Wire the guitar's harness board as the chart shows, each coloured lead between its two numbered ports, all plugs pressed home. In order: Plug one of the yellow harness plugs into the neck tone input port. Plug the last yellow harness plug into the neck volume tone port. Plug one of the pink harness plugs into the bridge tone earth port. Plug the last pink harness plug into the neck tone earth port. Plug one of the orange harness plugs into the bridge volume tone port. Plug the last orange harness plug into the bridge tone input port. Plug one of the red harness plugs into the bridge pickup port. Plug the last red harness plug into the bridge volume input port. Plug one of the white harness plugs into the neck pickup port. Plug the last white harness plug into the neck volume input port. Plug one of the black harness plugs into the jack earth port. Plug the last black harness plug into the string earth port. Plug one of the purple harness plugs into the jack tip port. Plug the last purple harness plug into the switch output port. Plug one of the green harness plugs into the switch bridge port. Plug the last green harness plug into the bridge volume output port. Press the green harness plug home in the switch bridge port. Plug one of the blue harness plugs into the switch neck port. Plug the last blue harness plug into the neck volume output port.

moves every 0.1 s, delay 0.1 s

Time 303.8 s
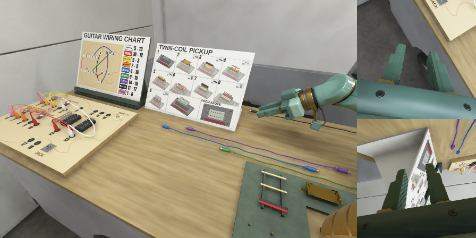C534 R576583382432557546446503416027e626552286 L401555295477579556593500538032e382524200 E462534

R529501518498511501500
R519503522499507501500
R511505526500505501500
R505507529
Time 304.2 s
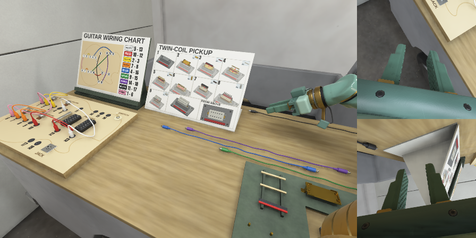C534 R587585390438557554434500425027e626551287 L401555295477579556593500538032e382524200 E462534

R501508531
R500508532
R499508532
R500508531
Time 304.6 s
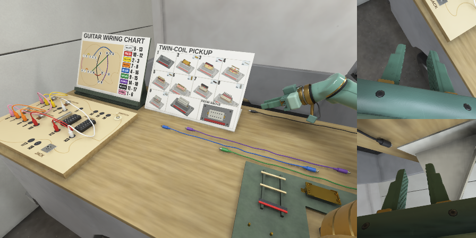C534 R588588403439557555433500425027e620550299 L401555295477579556592500538032e382524200 E462534

R500508530
R500507526
R500505521
R500503515
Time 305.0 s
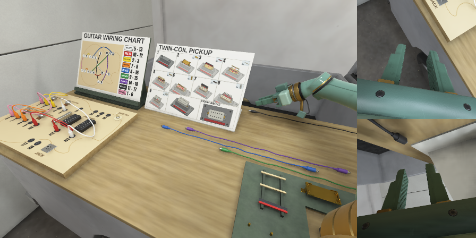C534 R588592415439557555433500425027e610547314 L401555295477579556592500538032e382524200 E462534

R500502509
R500501504
hold
hold
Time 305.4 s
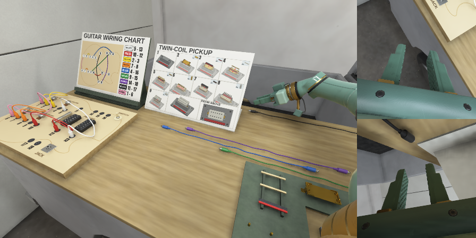C534 R588593419439557555433500426027e604547320 L401555295477579556592500538032e382524200 E462534

hold
R500501500
R500503500
R501506500
R501508501
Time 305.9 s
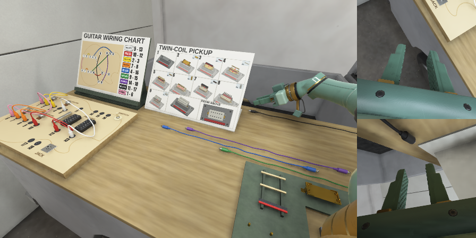C534 R588594419439557555433500426027e604547320 L401555295477579556593500538032e382524200 E462534

R500512501
R500514500500500499500
R500515500
R500515501
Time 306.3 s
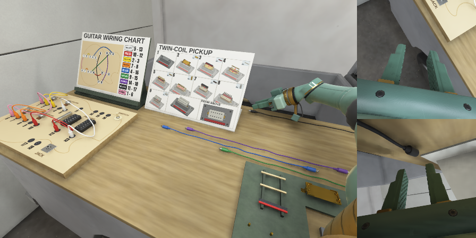C534 R588599419439557555433500426027e602548322 L401555295477579556593500538032e382524200 E462534

R500513501
R500511501
R501507500
R500504500499500500500
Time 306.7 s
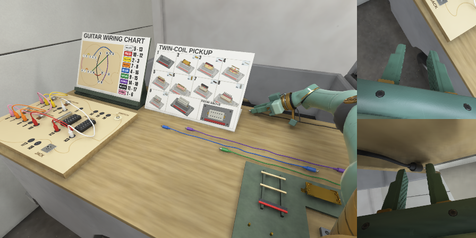C534 R588605420439557555433500426027e599551324 L401555295477579556592500538032e382524200 E462534

hold
hold
hold
R500500499500500500473
hold
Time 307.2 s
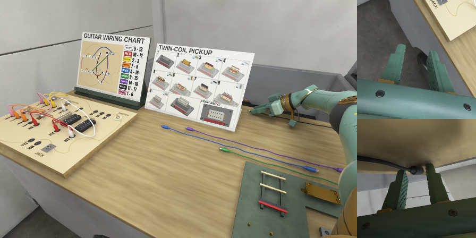C534 R588605420439558554433500426027e597552325 L401555295477579556592500538032e382524200 E462534

hold
hold
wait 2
R500497500
R501494500
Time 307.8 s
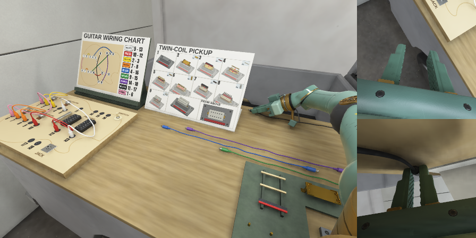C534 R588605420439558554433500426010e597552325 L401555295477579556592500538032e382524200 E462534

R501490498501500500500
R501488496502499500500
R502484495502498500500
R503481494502497500500
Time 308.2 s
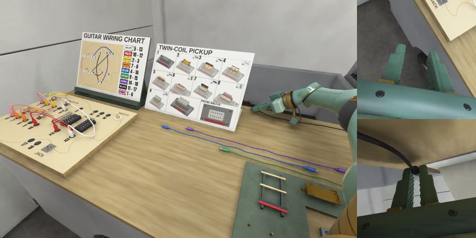C534 R588602419439557555434501425010e600550323 L401555295477579556593500538032e382524200 E462534

R503477493503497500500
R503473491504496499500
R504469489505496499500
R505467487505495499500
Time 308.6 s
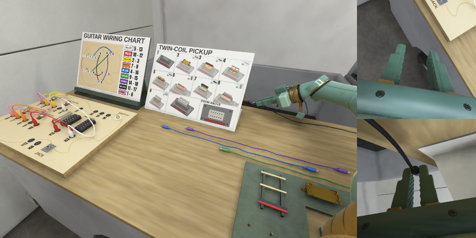C534 R590592417437556555437505422010e606547318 L401555295477579556593500538032e382524200 E462534

R506464485506495500500
R506461484508494499500
R506460484509494499500
R505461483509494499500e511506484
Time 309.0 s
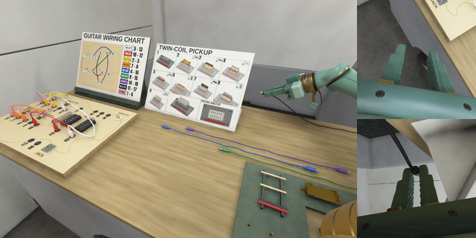C534 R592577411434551555443514419010e614547309 L401555295477579556593500538032e382524200 E462534

R504461482510494499500
R503461482511493499500
R502460482512493498500
R501461482512494498500
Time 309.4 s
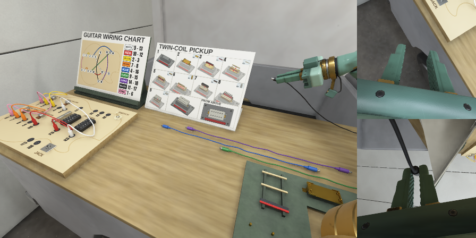C534 R595559403430545556451528417010e619548302 L402554295477579556592500538032e382524200 E462534

R499461482513494499500
R498460482514494499500e505504491
R497459482514494498500
R496459483515495498500
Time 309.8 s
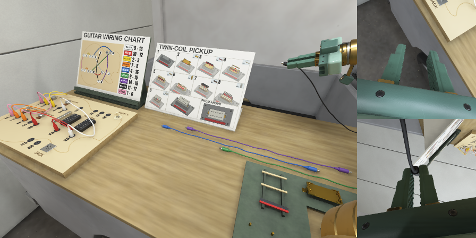C534 R594543395427536558459545421010e622549297 L402554295477579556592500538032e382524200 E462534

R495461483515495498500
R495460482516495498500
R494460482516496497500e501503499
R493460482517496497500
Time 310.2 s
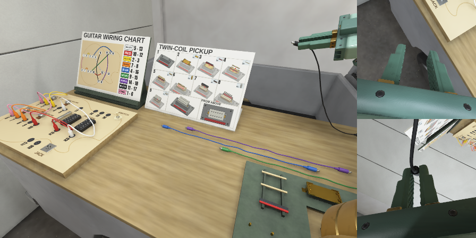C534 R592525388424525560466563430010e623549294 L402554295477579556592500538032e382524200 E462534

R491461482517495497500
R489464483516495496500
R486467483515496495500
R483470483515496495500
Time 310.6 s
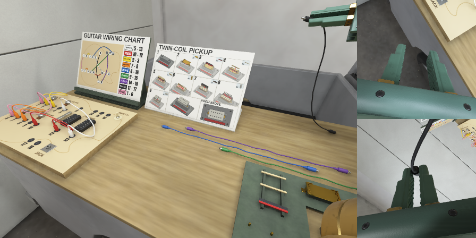C534 R589509380421515560475580446010e622550295 L401555295477579556592500538032e382524200 E462534

R480473484515495494500
R478477485514495492500e496497509
R475480485513495491500
R472483485513495490500
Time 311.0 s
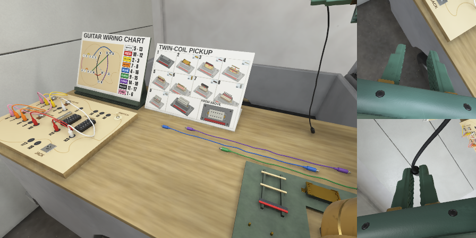C534 R580498374419510557486592464010e621549297 L401555295477579556592500538032e382524200 E462534

R469487485512495489500
R467490486511495489500
R465493487511494488500
R463496488511494487500
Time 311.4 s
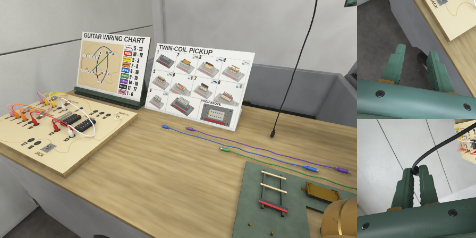C534 R567492368416514553504598481010e620546301 L401555295477579556592500538032e382524200 E462534

R462497487510495486500
R462497488510495486500
R462497488511495487500
R462497488511495487500
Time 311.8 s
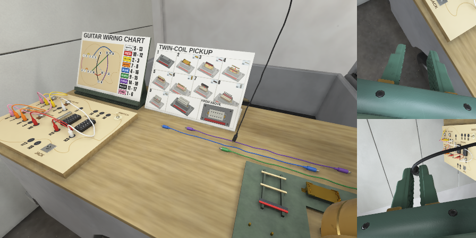C534 R551490363416523549525597497010e616542307 L401555295477579556592500538032e382524200 E462534

R462498488511495487500
R461498488511495487500
R461497489512495487500
R462497489512495487500
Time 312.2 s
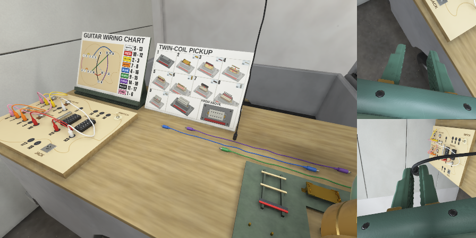C534 R534490358418532548543589515010e608537316 L401555295477579556592500538032e382524200 E462534

R462498488512496487500e477482516
R462497488512496488500
R462496488513496488500
R461498488513496488500e474479511
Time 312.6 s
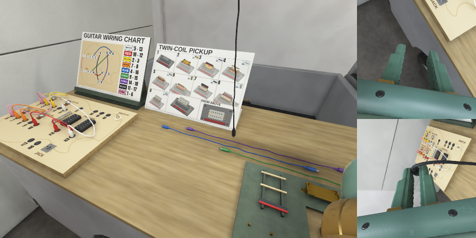C534 R517489353422539549558574534010e597529323 L401555295477579556592500538032e382524200 E462534

R461498488513496488500
R461497488513496489500
R460496488513496489500
R459497488513497489500
